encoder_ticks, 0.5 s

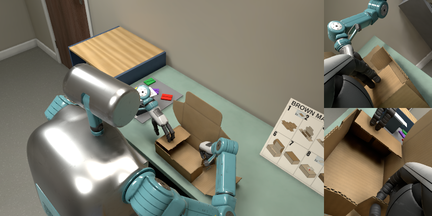R joints 43 25 -40 92 62 -74 -33, 489 -93 45, 1 0 -100, 32 95 0, 0, tips 18 36 107, 19 50 107, 6 45 62. L joints 42 40 -42 97 97 -69 -60, 433 116 84, -1 -29 -96, 2 96 -29, 73, tips 15 -2 124, 21 -91 125, 4 -90 125. Torso joints 346. Base. Camera -238 -596 1146, 50 54 -67, 73 -68 0
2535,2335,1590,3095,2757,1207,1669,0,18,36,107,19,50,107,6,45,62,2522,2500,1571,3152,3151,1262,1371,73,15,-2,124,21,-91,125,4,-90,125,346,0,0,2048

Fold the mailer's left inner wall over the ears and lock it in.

2534,2335,1590,3093,2757,1208,1668,0,22,52,98,25,33,91,6,45,63,2507,2483,1584,3123,3181,1269,1331,33,15,-23,125,21,-68,125,4,-69,126,346,0,0,2048
